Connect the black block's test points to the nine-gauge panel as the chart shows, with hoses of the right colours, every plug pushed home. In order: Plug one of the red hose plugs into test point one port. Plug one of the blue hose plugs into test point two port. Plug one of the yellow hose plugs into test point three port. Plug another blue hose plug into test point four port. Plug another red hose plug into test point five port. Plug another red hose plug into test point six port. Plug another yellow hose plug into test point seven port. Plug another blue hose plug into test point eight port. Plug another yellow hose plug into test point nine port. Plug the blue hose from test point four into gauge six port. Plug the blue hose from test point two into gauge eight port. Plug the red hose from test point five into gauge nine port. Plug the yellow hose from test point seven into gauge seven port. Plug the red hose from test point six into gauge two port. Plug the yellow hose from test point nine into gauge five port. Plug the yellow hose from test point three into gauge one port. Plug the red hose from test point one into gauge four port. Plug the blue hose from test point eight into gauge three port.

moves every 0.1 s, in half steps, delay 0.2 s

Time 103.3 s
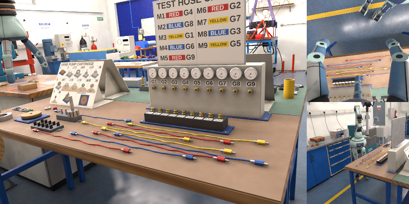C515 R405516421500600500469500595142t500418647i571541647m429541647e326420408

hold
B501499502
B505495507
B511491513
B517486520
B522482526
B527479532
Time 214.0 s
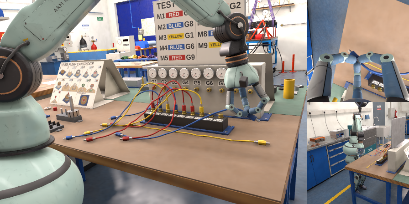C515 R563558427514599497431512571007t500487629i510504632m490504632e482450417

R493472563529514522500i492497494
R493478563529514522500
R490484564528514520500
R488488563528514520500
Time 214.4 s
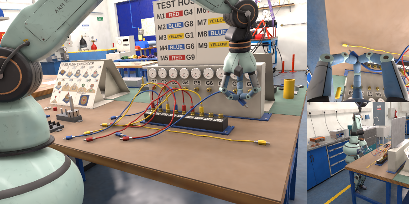C515 R561551442499598517439486578006t500488629i510504632m490504632e485453417

R488494565530514521500
R489500567530514521500
R490508570530516521500m508498494
R489514572530516521500
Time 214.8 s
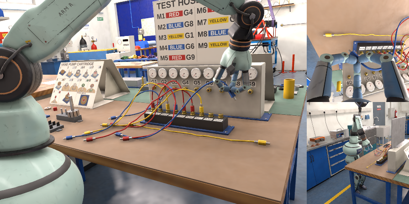C515 R558548456489592538451462578006t500488629i510504632m490504632e488457418

R486520573528514520500
R484524572528514520500
R483530569527514519500
R484536563523512517500
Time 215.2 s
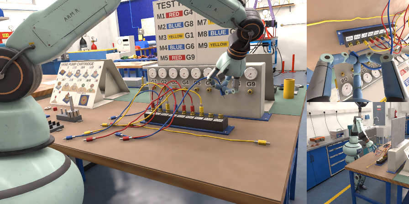C515 R556551473481580557466440572006t500488629i510504632m490504632e492464420

R486538553520510514500i491498494
R491542542517508510500
R491546533512506508500
R490544526
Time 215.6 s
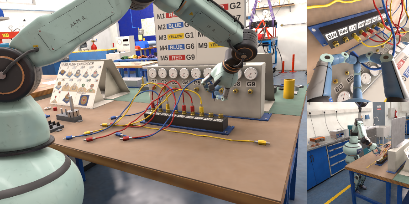C515 R552558486478567571479426564006t500488629i510504632m490504632e495471424

R492534516502502501500
R497518507
Rm508498495
hold
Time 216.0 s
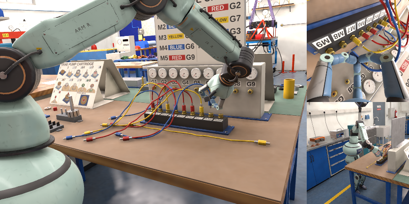C515 R551566491478564574482423561006t500488629i510504632m490504632e497476426

hold
R501508498
R502514496
R503514499
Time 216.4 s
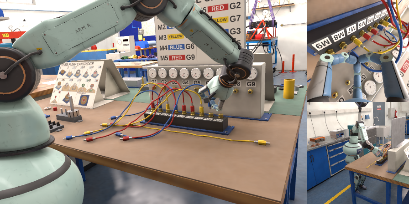C515 R551567491478564574482423561006t500488629i510504632m490504632e497476426

R502512501
R501510503
R503508503
R501508503
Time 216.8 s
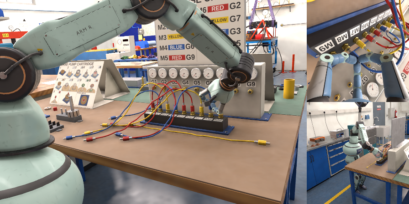C515 R551569491478564574482423561006t500488629i510504632m490504632e498478426

R499510502
hold
Ri491498494
hold
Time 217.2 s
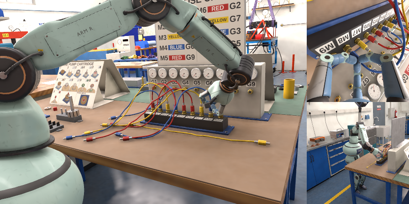C515 R551571491478564574482423561006t500488628i510504632m490504632e498479426

R500502500
R500504500
R501510498
R501516498
R500520500
R500520500
R499518502t500499501i492495495m509496494
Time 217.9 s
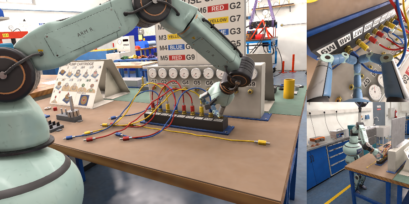C515 R551572491478563574482423561006t500489628i510505632m490505632e499481426

R501510503
R501500503i492495494
R501492503
R501492503
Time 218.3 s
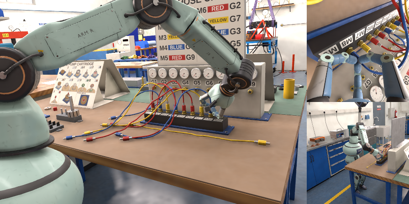C515 R551573491478563574482423561007t500488629i510506632m490505632e499481426

Rt500502499i492497494
R500494500501500498500i492498495
hold
hold
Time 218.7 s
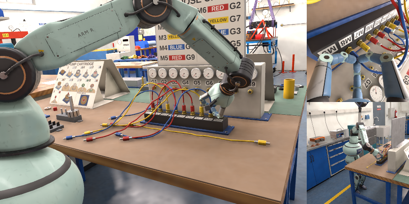C515 R551573491478564574482423561007t500486629i510503632m490503632e498480426

Rt500502499i493499496m506499496
Rt500501500i498500499m502500499
Rt500499500i501501500m499501500
Rt500496501i503502500m497502500
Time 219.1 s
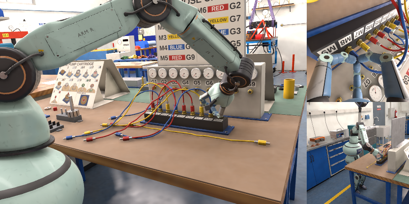C515 R551572491478564574482423561006t500487629i510503632m490503632e498480426

Ri504503500m496502500
R500502500t500499500i503502500m497502500
Rt500499501i504503500m496504500
Rt500499502i502503501
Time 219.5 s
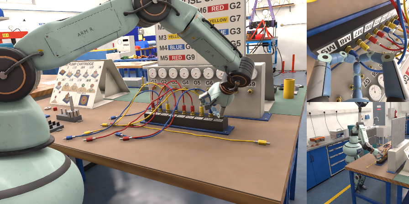C515 R552572491478564574482423561014t500484630i514505632m487505632e498480426

Rt500498502i501503500
Rm499502500
R502498496t500499501m500501501
R507488479
R515476458498498499500
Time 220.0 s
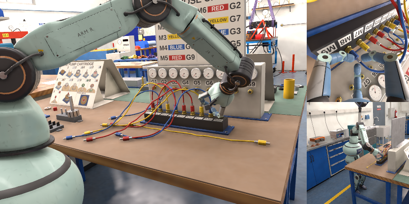C515 R552572491478564574482423561019t500482632i515508632m484508632e498480426

R515474448492494494500i500501500
R515476448484490488500
R515480454477488483500
R513484462473486481500
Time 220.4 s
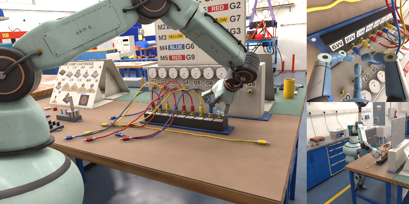C515 R554568482478567571478426564020t500482632i515509632m484509633e498475422

R511486467473484481500
R511488467473484481500
R510490469473484481500
R510492474473486481500
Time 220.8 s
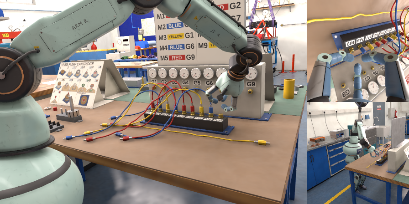C515 R557565473482582555461443572020t500482632i515509632m484509633e495470422

R508494473473486481500
R508494473474484479500
R508496473474484479500
R508496473472486480500
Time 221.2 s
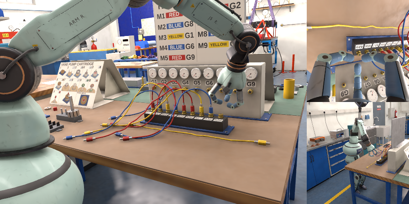C515 R559563466490593536446464576020t500482632i515509632m484509633e491465424

R510498474472486480500
R512500475473486481500
R514504474473486481500
R515510476474484479500
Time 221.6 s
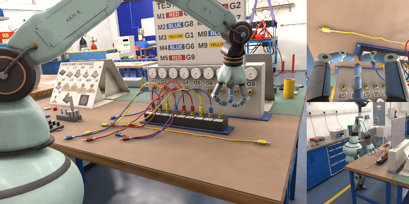C515 R562563460501599517434488574020t500482632i515509632m484509633e488461426

R516518481474484479500
R517524483472486480500
R515530487473486481500
R517532488474486479500
